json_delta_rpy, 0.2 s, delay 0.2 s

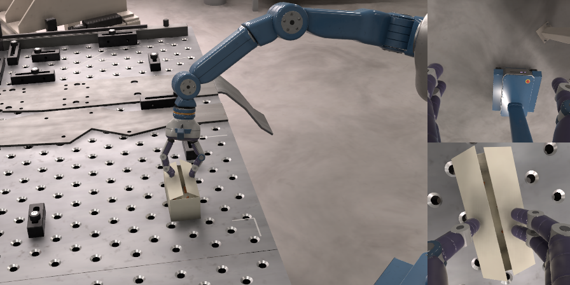R 636 -579 946, 30 11 -95, 57 -82 9, 37, tips 0 -32 146, 12 23 147, -12 23 147. L 659 225 1079, 0 0 -100, 0 -100 0, 126, tips 0 75 145, 12 -74 147, -12 -74 147. Camera 1899 465 1971, -70 -51 -50, -58 81 -2

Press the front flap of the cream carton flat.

{"right": {"position": {"x": 0.0, "y": 0.1, "z": -0.3}, "grip": 0.01, "thumb": {"thumb_x": 0.0, "thumb_y": 17.1, "thumb_z": -8.1}, "index": {"index_x": 0.0, "index_y": -15.6, "index_z": -5.6}, "middle": {"middle_x": 0.0, "middle_y": -15.6, "middle_z": -5.6}}}
